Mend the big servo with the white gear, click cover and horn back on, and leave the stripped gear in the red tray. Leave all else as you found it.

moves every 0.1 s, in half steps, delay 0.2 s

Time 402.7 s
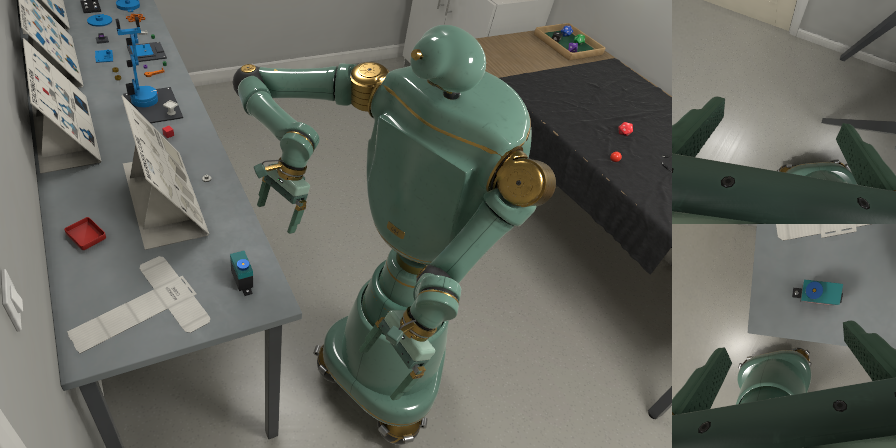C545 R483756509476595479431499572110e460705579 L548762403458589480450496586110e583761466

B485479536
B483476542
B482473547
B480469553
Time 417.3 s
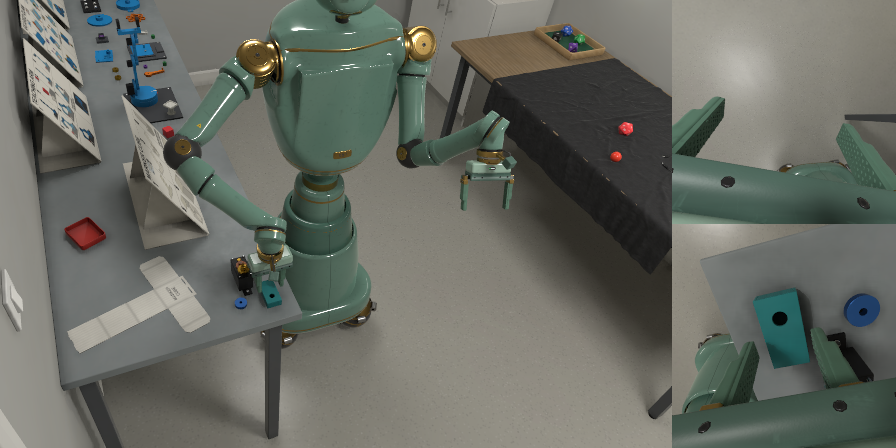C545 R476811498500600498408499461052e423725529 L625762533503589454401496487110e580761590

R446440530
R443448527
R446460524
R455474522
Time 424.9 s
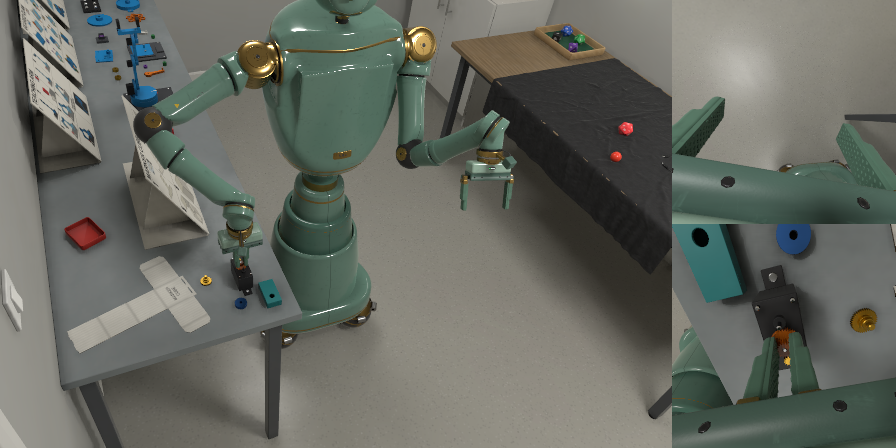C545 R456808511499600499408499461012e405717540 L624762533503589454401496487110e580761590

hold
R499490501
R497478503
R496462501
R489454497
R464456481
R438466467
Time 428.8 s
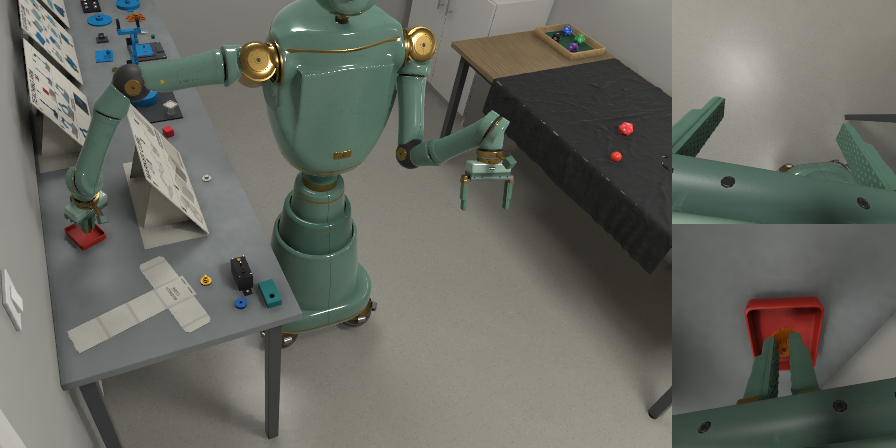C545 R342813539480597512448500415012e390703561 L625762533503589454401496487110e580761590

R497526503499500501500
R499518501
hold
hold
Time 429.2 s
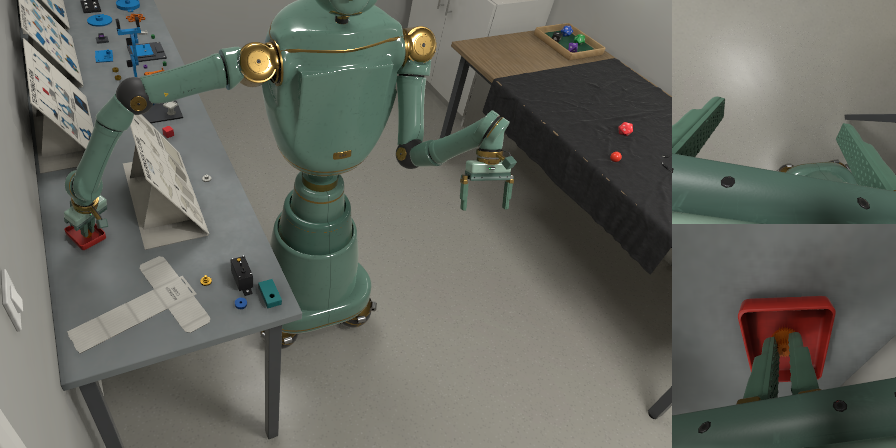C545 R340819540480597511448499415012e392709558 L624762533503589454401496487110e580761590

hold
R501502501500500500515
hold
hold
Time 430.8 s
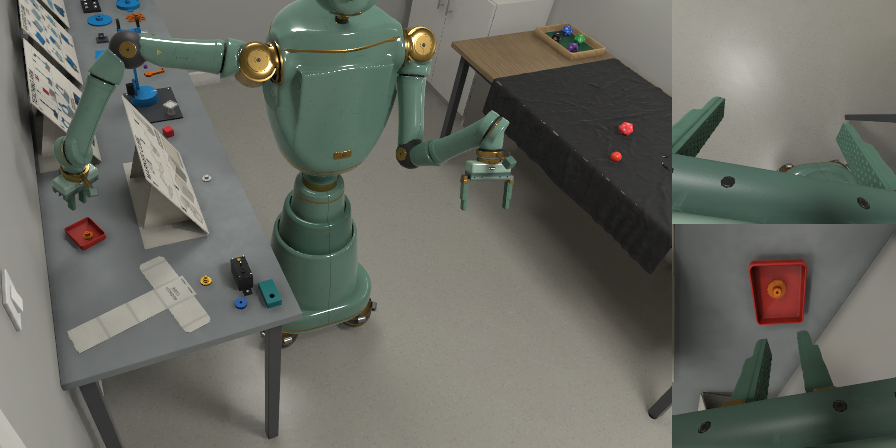C545 R339784540479597511448498415027e388680578 L624762533503589454401496487110e580762590

R504394499
R501398499
R500400500
R500414503
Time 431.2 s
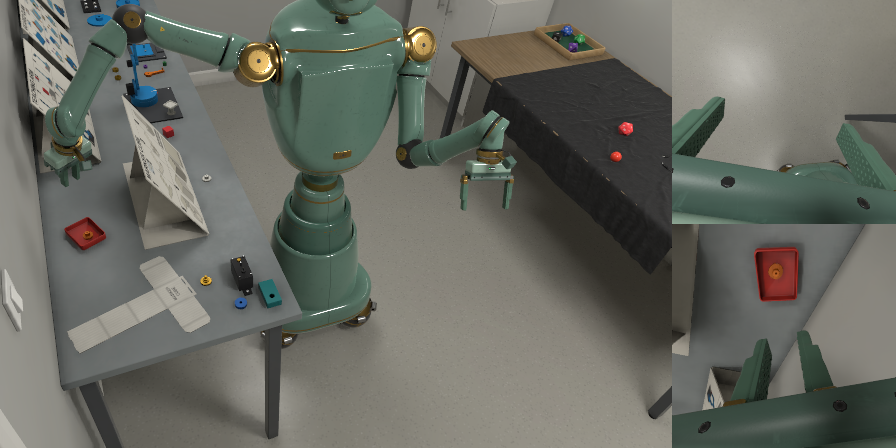C545 R340761539479597511448498415027e390668586 L624762533503589454401496487110e580762590

R501434504
R503458503
hold
hold
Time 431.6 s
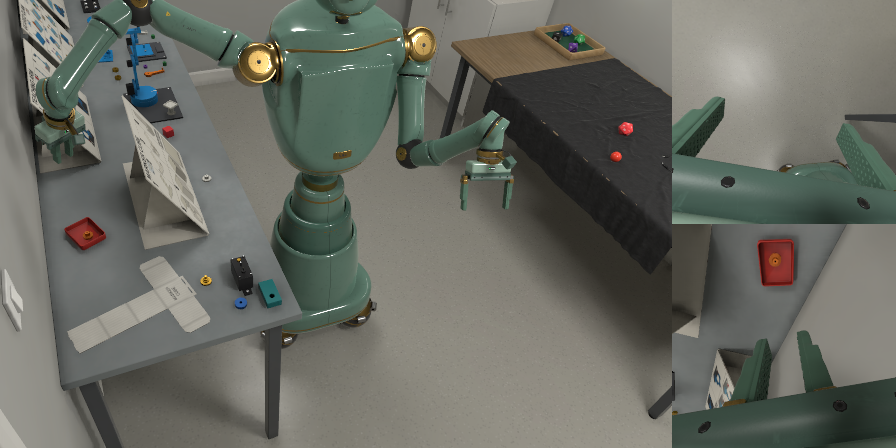C545 R340745540479597511448498415027e393662589 L625762533503589454401496487110e580762590

R499500501
hold
B501501498
B504504492
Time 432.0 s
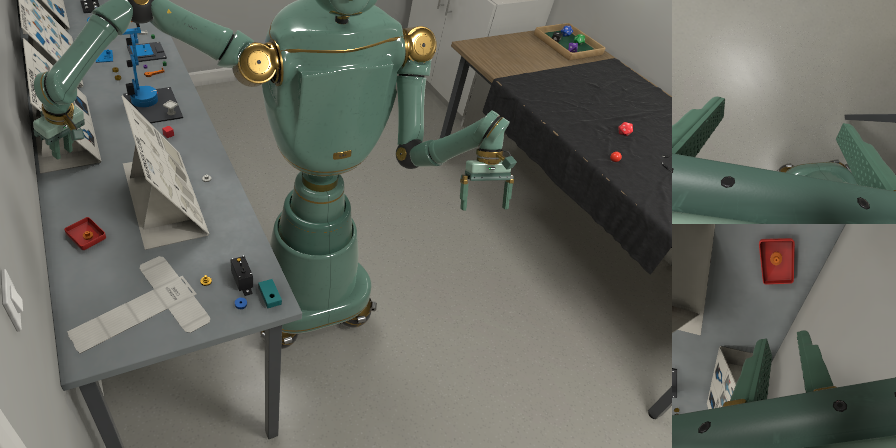C545 R340744540480597511448499415027e393662589 L624762533503589454401496487110e580761590

B507509484
B511515475
B516519467
B520523459
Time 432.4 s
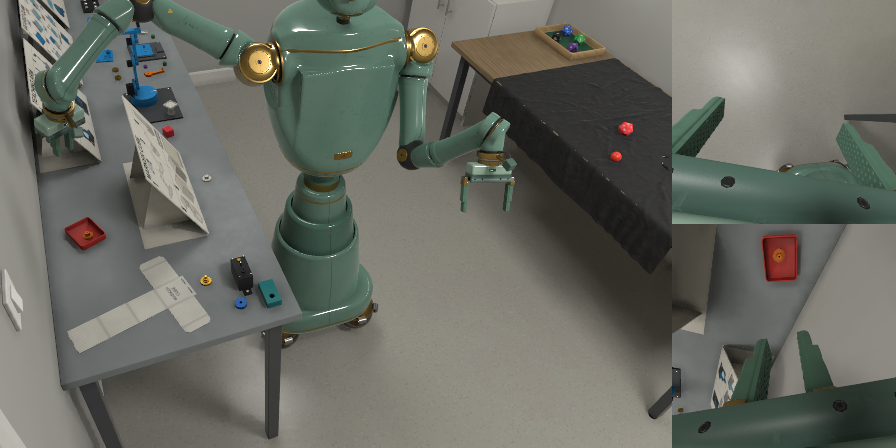C545 R340744545480597512445499417027e396662594 L624762528501589454401496490110e583761585

B523527453
B527531445
R503498500 B529534439
B532538433
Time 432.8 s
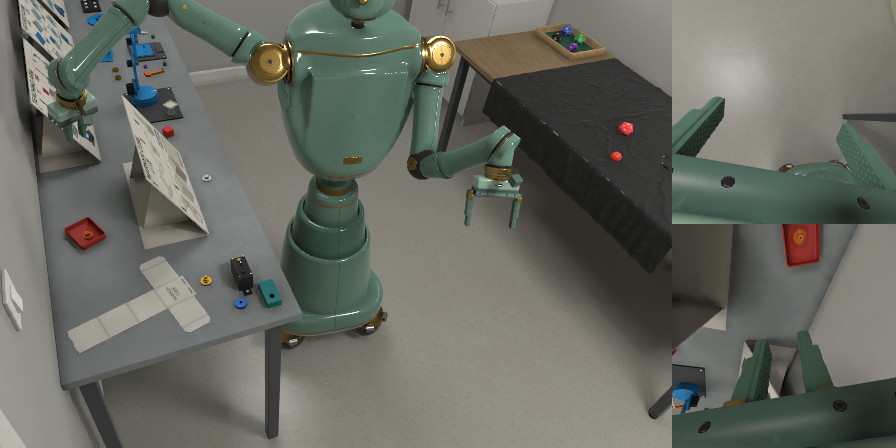C545 R346744566482597515433499426027e407662605 L624762507494589454400496505110e590761571

B534539431
B536541427
B538542424
B539543423
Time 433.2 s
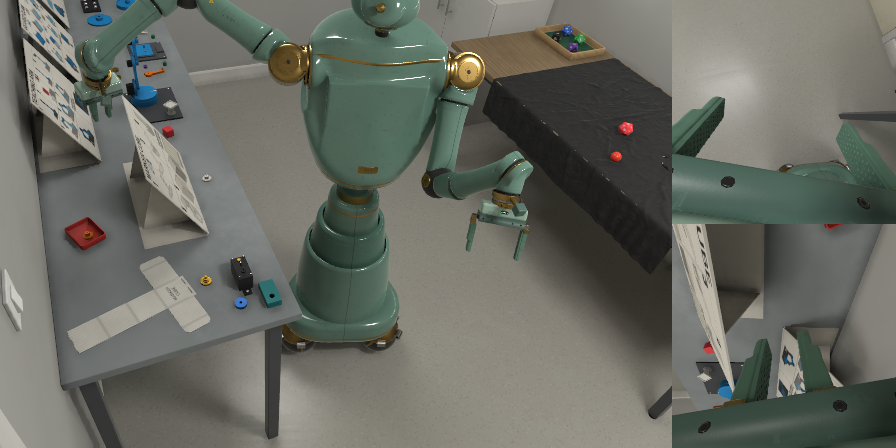C545 R356744590485597518421499439027e426662619 L620762483486589456403496523110e599761548

B539544422
B538542423
B537541425
B536540427
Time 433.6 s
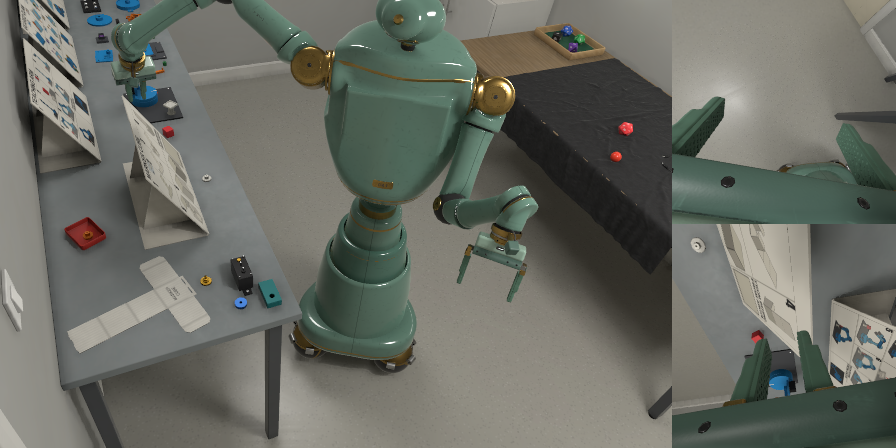C545 R376744618489597521409499459027e450662630 L607762453476589460411496545110e602761521

B534538431
B531536437
B529534441
B525529448
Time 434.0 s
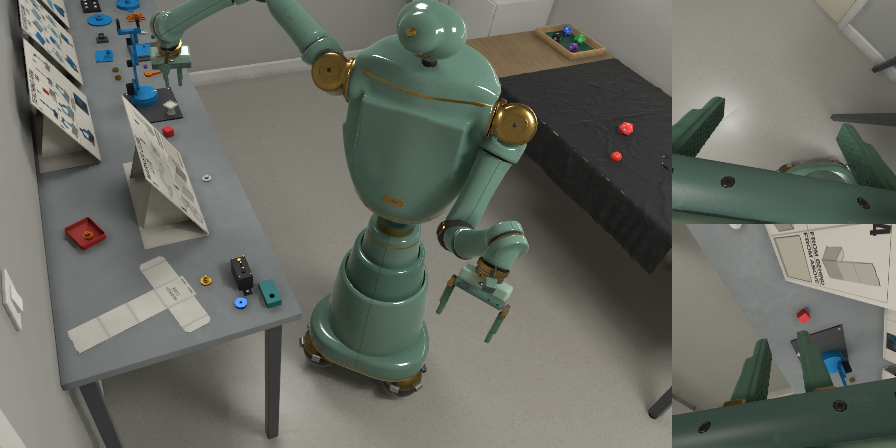C545 R401744641494597523402499481027e473662635 L587762426468589467424496565110e599761497

B522526454
B518522462
B514517470
B510512479
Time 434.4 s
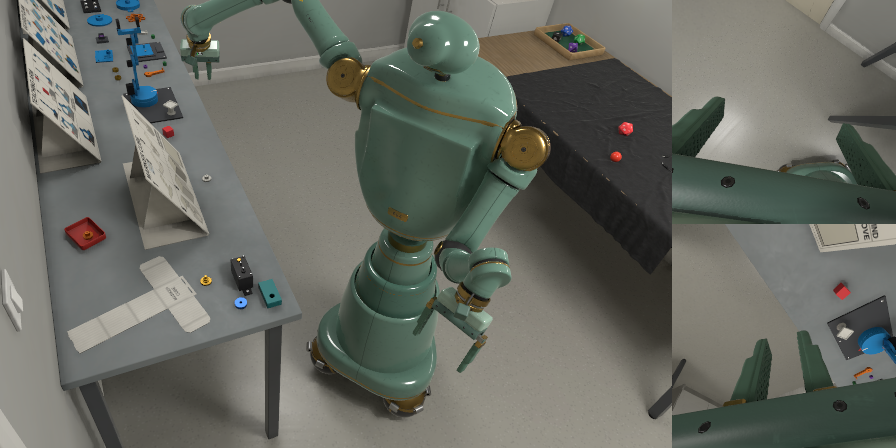C545 R417744650497597523400499494027e489662636 L574762414464589471432496574110e595761482

B506508487
hold
hold
hold
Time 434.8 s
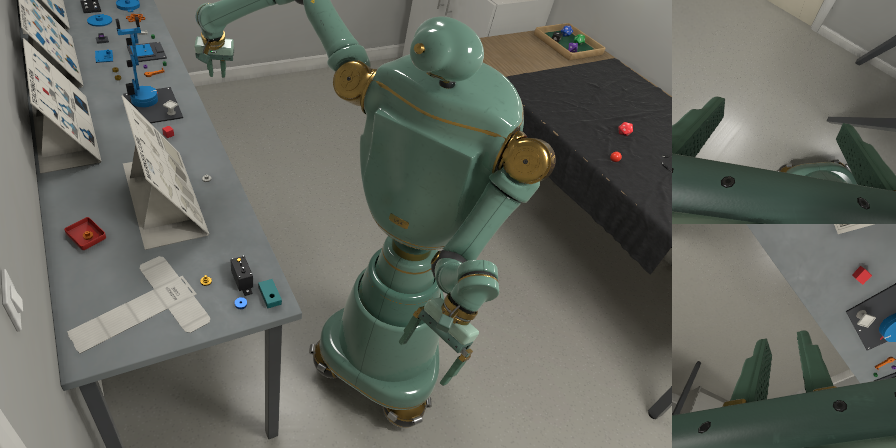C545 R424744654499597523400499500027e494662635 L568762409462589473437496577110e593761477

hold
hold
hold
hold
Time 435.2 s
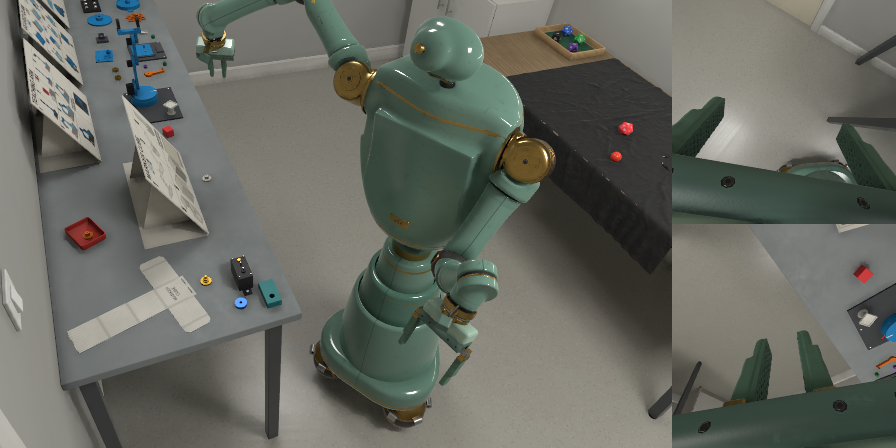C545 R424744654499597523400499499027e494662635 L568762409462589473437496577110e593761477

R497510481500500500509
R489522458497500500500
R481538437494500500500
R474552426493500501500
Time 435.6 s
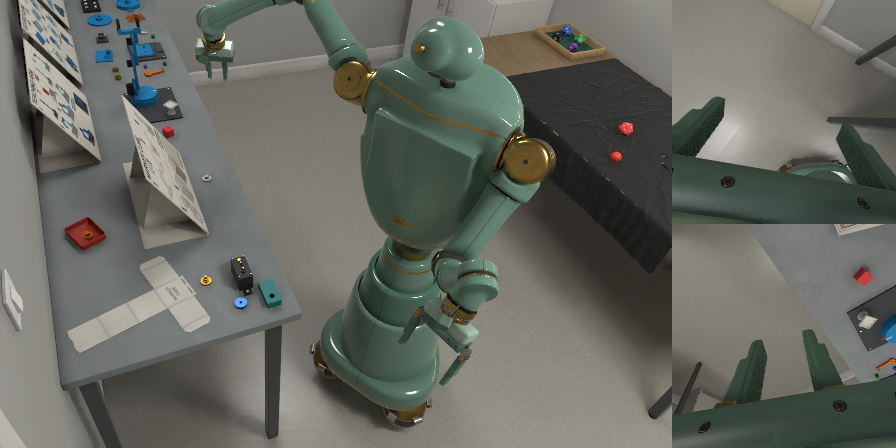C545 R423746650499597523400499499036e492662634 L569762409462589473437496577110e593761477

R477568424492500500500
R483580424490500501500
R487590431489500499500
R487596441489500499500
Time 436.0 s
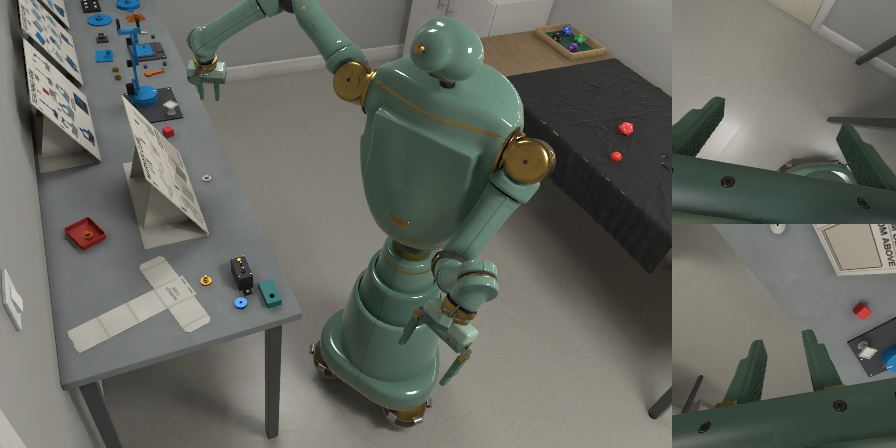C545 R418763632499599516400499500036e484669632 L568762409462589473437496577110e593761477

R490598453487500501500
R491602460489500502500
R490604471489500502500
R490604480489498502500
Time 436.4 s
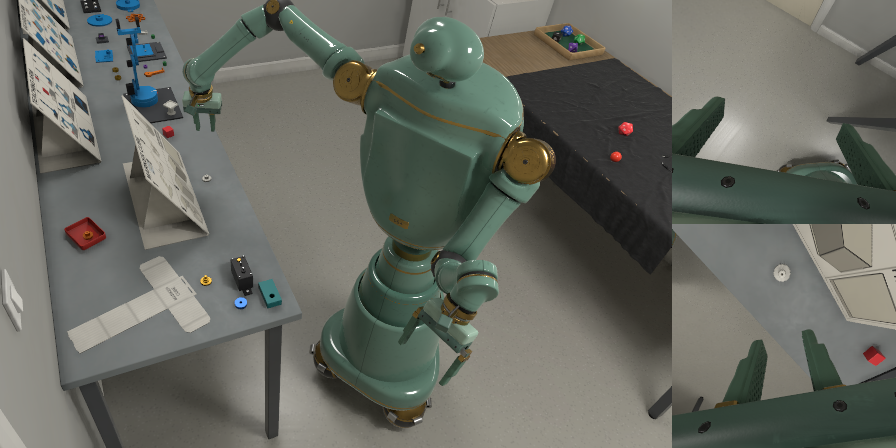C545 R416782623500600508400500500036e475683629 L568762409462589473437496577110e593761477

R495600488490498501500
R499592493493500501500
R499574496496500501500
R499558496496500501500
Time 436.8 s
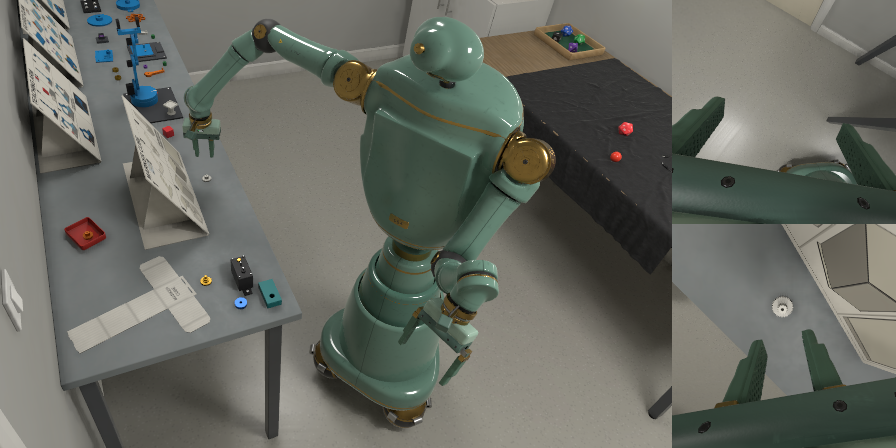C545 R415804620500600501400500500036e468697623 L568762409462589473437496577110e593761477

R500542497
R501526499
R501512501
hold
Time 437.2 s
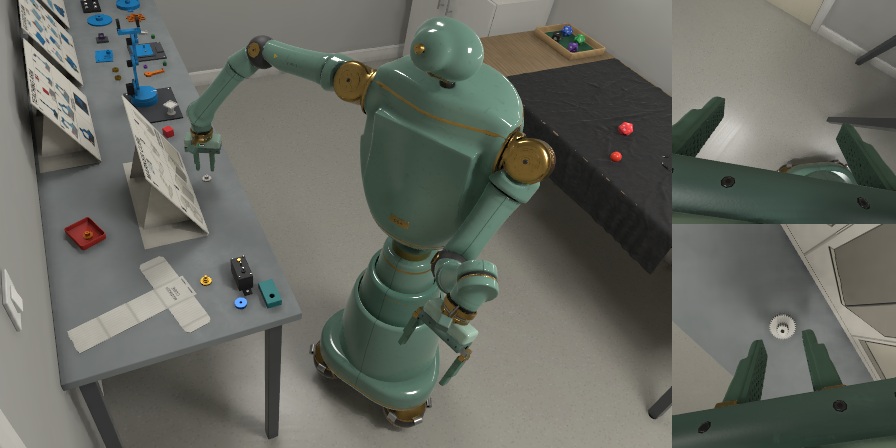C545 R415814619500600499400500500036e466705619 L568762409462589473437496577110e593761477

hold
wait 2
R501510499
R503522497
R503526497
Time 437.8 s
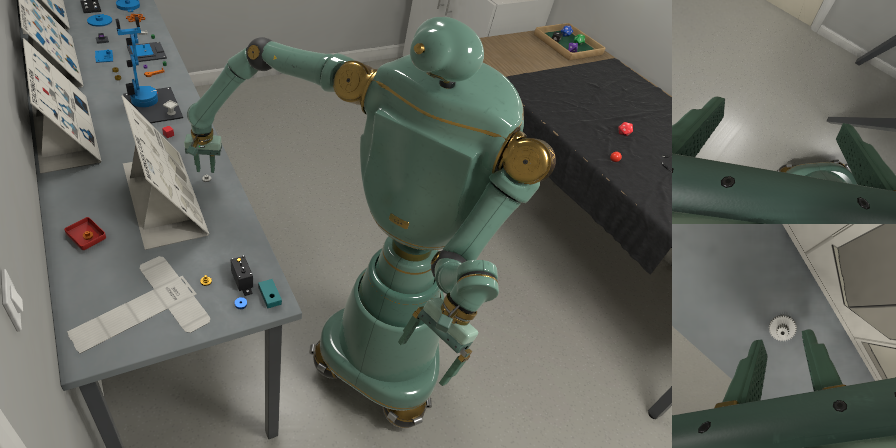C545 R414814619499600499400499500036e466706619 L568762409462589473437496577110e593761477

R501522499
R501516499
R500512500
hold
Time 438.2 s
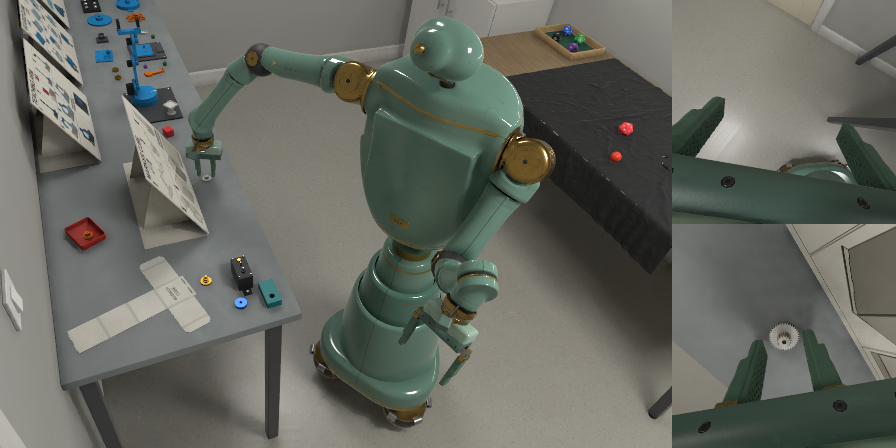C545 R415820618499600499400499500036e465710617 L568762409462589473437496577110e593761477

R500502500
hold
R501500501500500500464
hold
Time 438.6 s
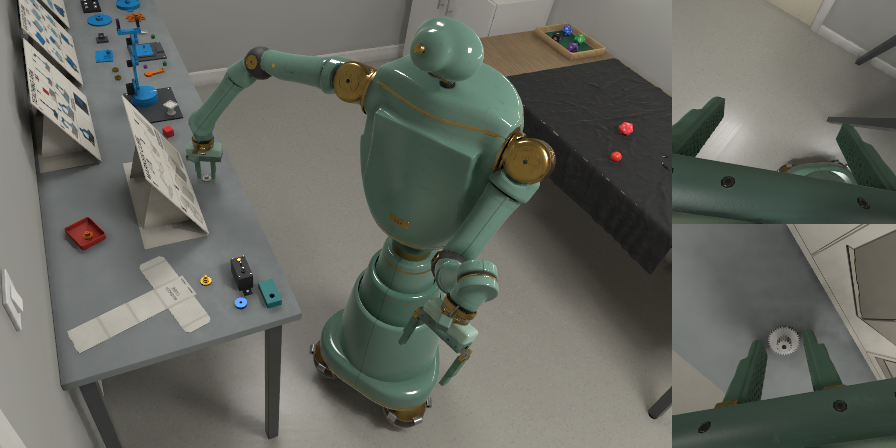C545 R415821618499600499400499500036e465711616 L568762409462589473437496577110e593761477

hold
R501498499
R502492496
R502478493
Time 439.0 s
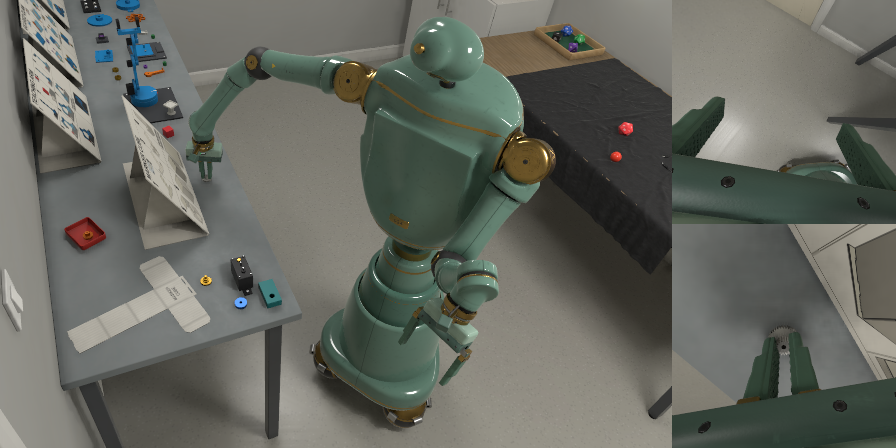C545 R415821619499600499400499500012e465711616 L568762409462589473437496577110e593761477

R508468476500498500500
R518460446500496500500
R527462419500494500500
R533468403500492500500
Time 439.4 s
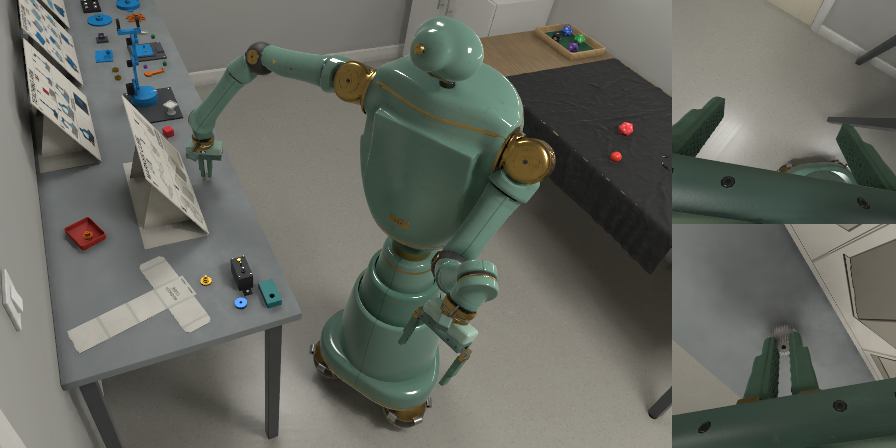C545 R417815613499600499400499498012e466704619 L568762409462589473437496577110e593761477

R539474397499490499500
R541474396499488499500
R539474397500488500500
R539476400500488500500
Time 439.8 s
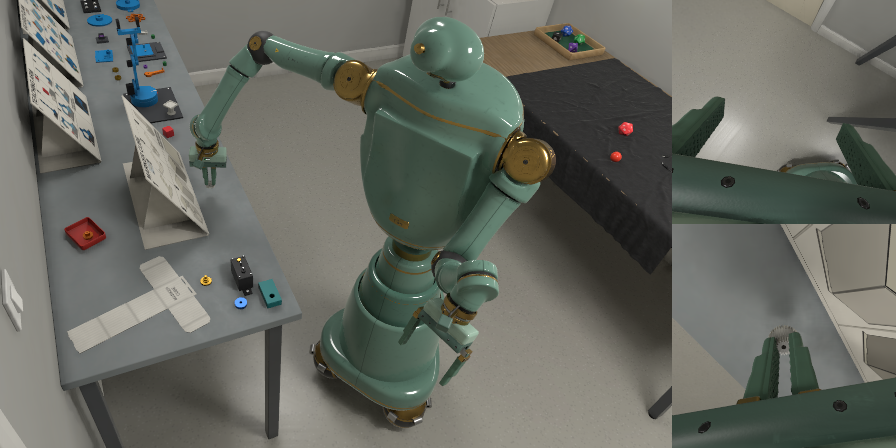C545 R423809594499600499400499492012e466700620 L568762409462589473437496577110e593762477

R536478400499486499500
R535480396499486499500
R535480393500488500500
R537482391500488500500
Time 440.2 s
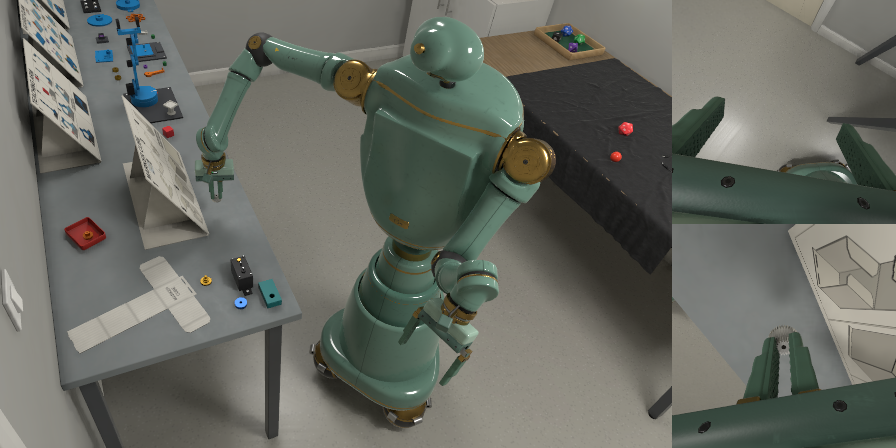C545 R431804572499600499402499482012e464704617 L568762409462589473437496577110e593761477

R538482390500486500500
R539482394500486500500e479534444
R542484397500488500500
R545490400500490500500
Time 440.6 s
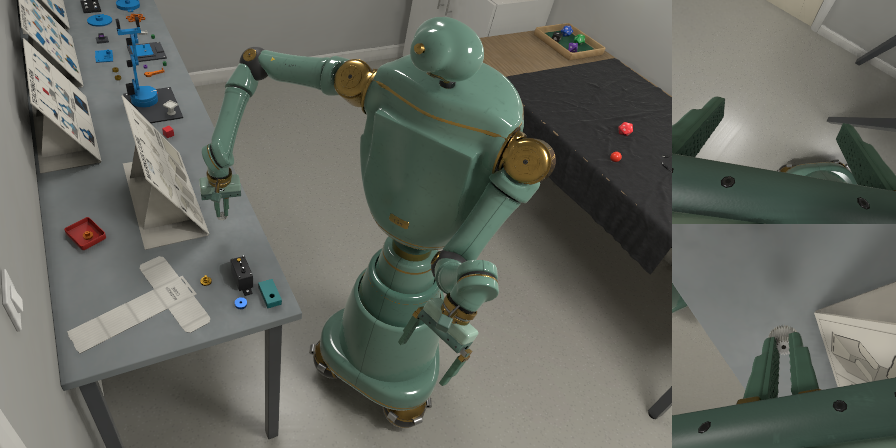C545 R439800548499600499404499473012e460712606 L568762409462589473437496577110e593762477

R545498406500490500500
R540500413499492499500
R532502425499494499500
R526506442499496501500
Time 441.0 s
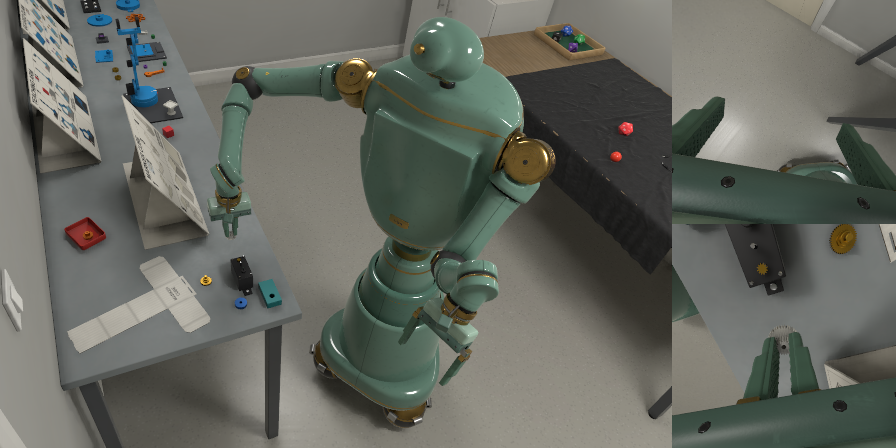C545 R449799527499600499406499465012e457719592 L568762409462589473437496577110e593762477

R519508459499496501500
R511510477
R505510488
hold
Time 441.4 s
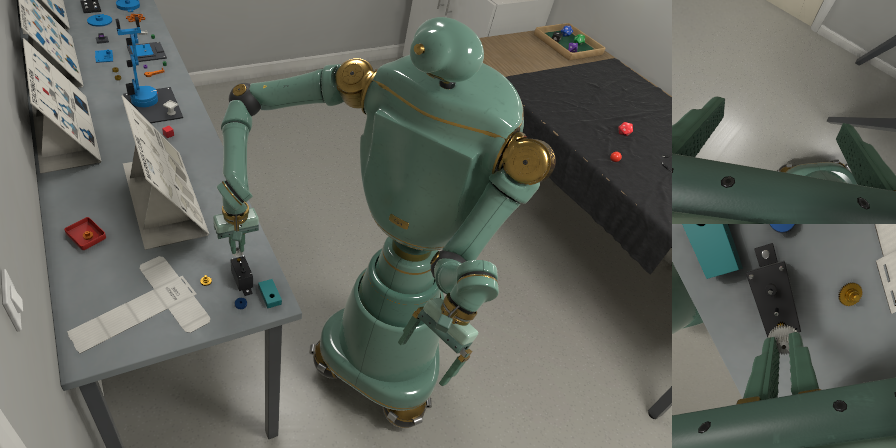C545 R453800515499600498407499462012e457723583 L568762409462589473437496577110e593762477

hold
hold
hold
R507502493500498500500
R512504486
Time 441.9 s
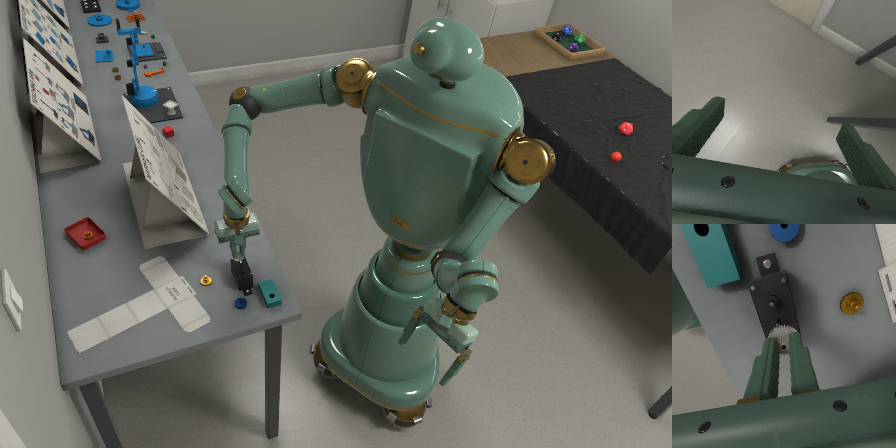C545 R454801514499600498407499462012e458724583 L568762409462589473437496577110e593762477

R511504488500498500500
R506502492500498500500
hold
R501500499
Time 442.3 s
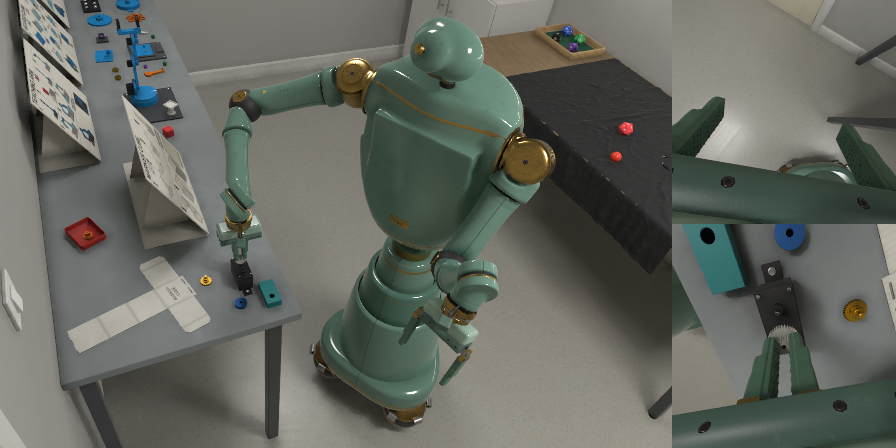C545 R456802512500600498408499461012e458725581 L568762409462589473437496577110e593762477

hold
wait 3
R500502500
R500504500
R500508500
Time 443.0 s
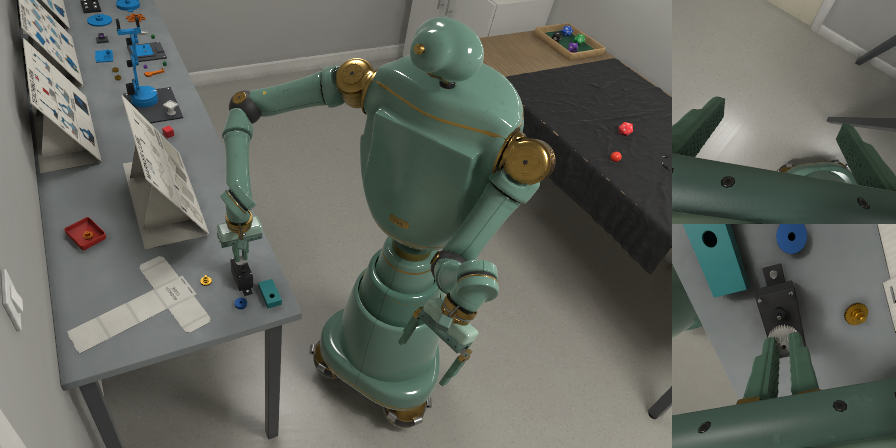C545 R456803511500600498408499461012e458725580 L568762409462589473437496577110e593762477

R500508500
R500508500
R501512499
R501516499
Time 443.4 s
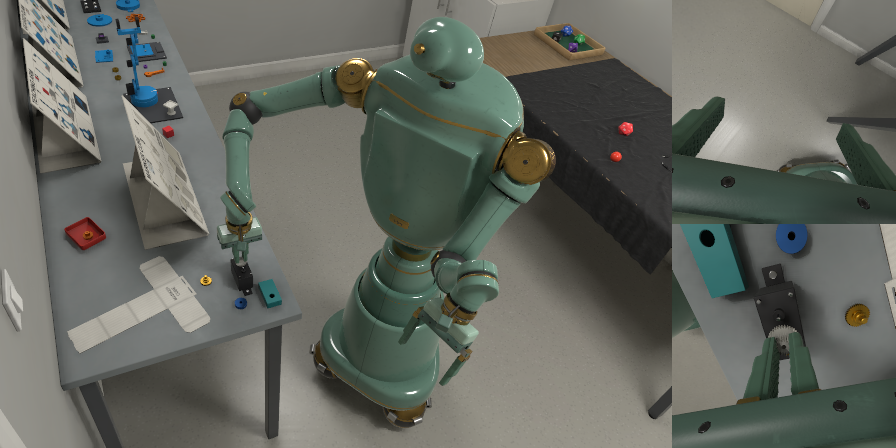C545 R456804511499600498408499461012e458726580 L569762409462589473437496577110e593761477

R501518499
R501510499
R501508499
R501508499
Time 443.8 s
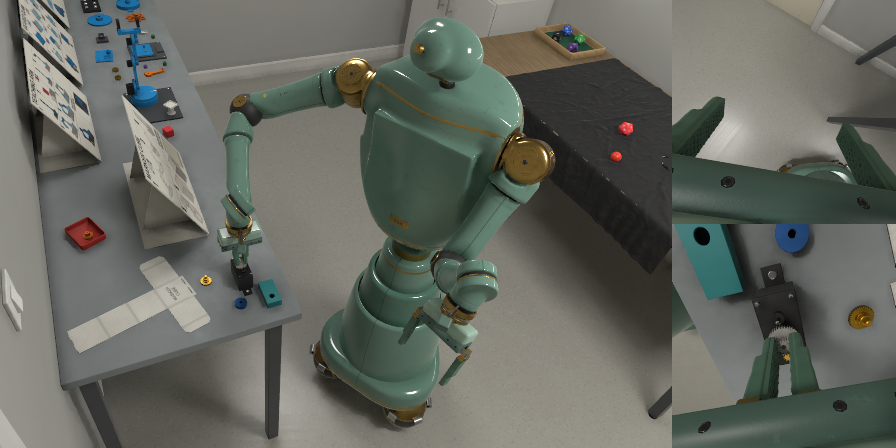C545 R456807511500600499408499461012e459727579 L568762409462589473437496577110e593762477

R501508499
hold
hold
R500500500
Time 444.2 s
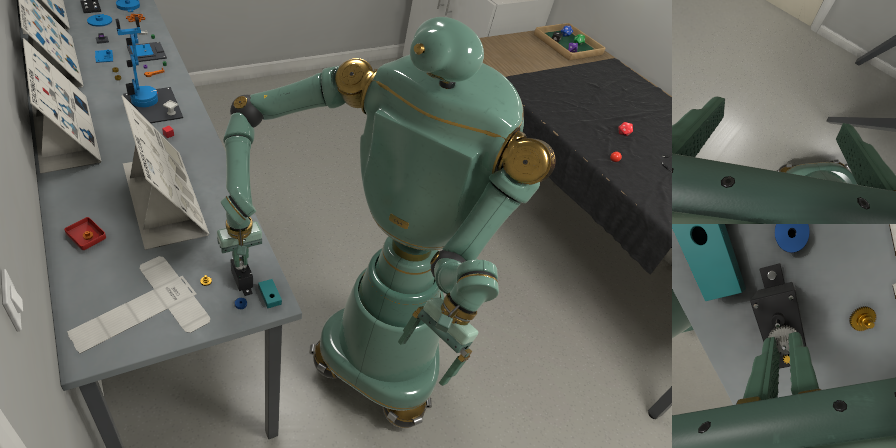C545 R456808511499600498408499461012e459728579 L568762409462589473437496577110e593762477

hold
hold
hold
R500500500500500500515
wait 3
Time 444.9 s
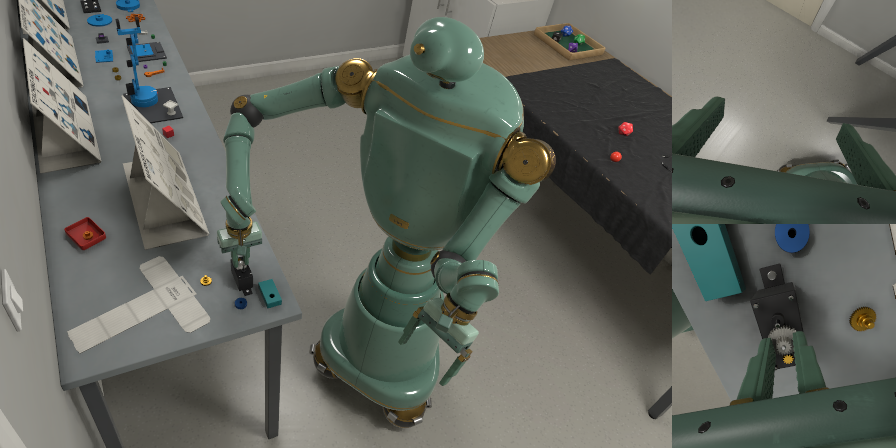C545 R455808511500600498408499461027e459728579 L568762409462589473437496577110e593762477

R501496501
R501484499
R500470497500500500525
R489464497
R471468494
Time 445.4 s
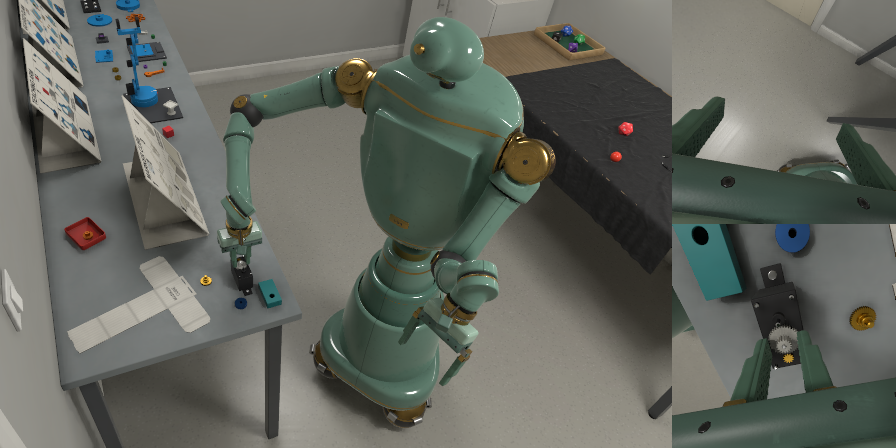C545 R456806511500600498408499461027e458726580 L568762409462589473437496577110e593762477

R445486487
R424504482
R422518482
R427526485
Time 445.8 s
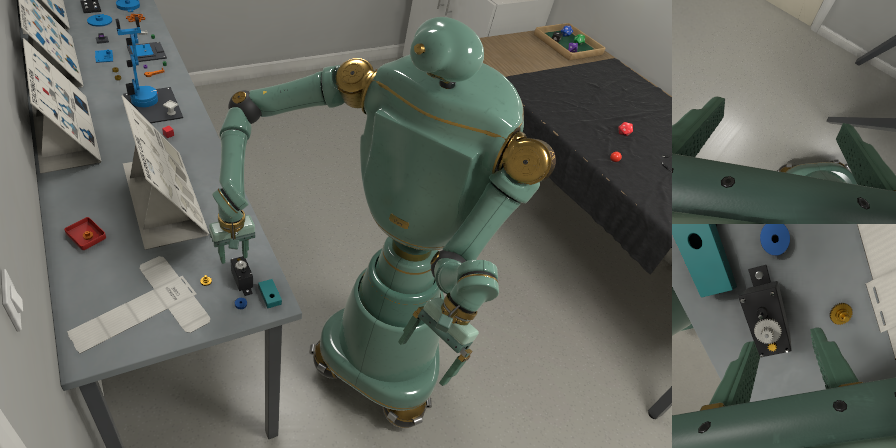C545 R447801509500600498408499461052e458725577 L568762409462589473437496577110e593762477

R445532490
R461534495
R476530497500500503500
R487522498
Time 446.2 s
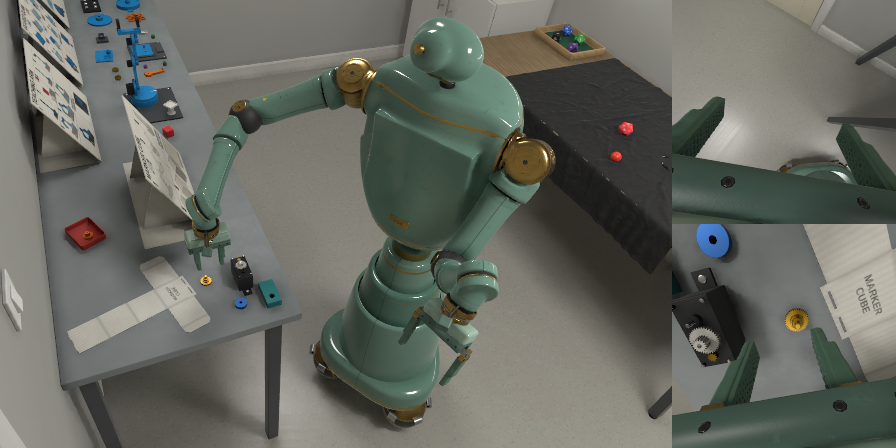C545 R433807506501600499408500461052e459729570 L568762409462589473437496577110e593762477

R496514501
hold
R500500500
hold
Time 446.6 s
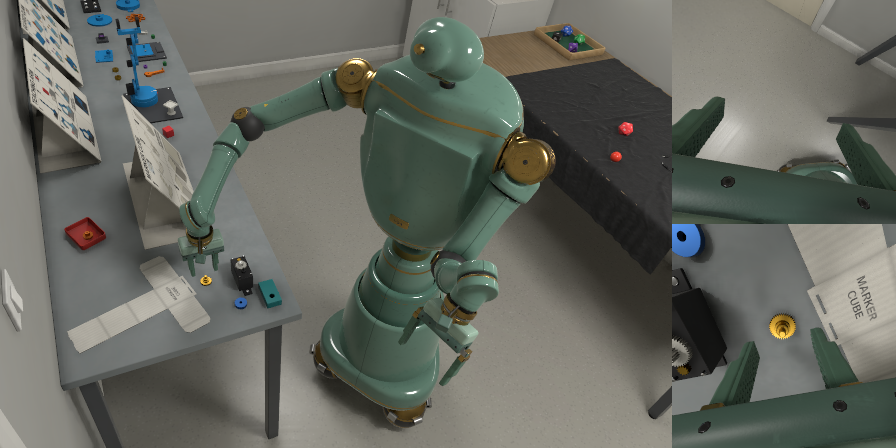C545 R431812506500600499408499461052e460730568 L568762409462589473437496577110e593762477

R500500500
R503512500
R503530500
R503540500
R503540500
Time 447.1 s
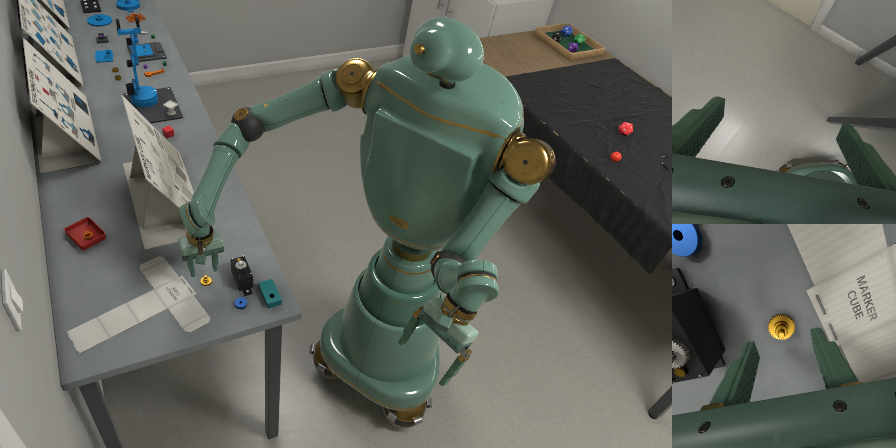C545 R431814506499600499408499461052e461732567 L568762409462589473437496577110e593762477

R501532501
R500522500
R499512499
hold
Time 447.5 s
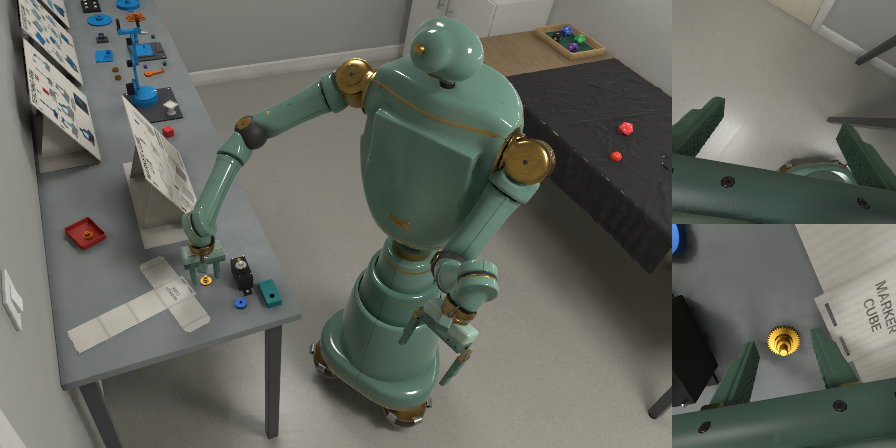C545 R431821506500600499408499461052e464735564 L568762409462589473437496577110e593762477

hold
R501498501500500500460
R501498501500500500460
R501500501500500500460
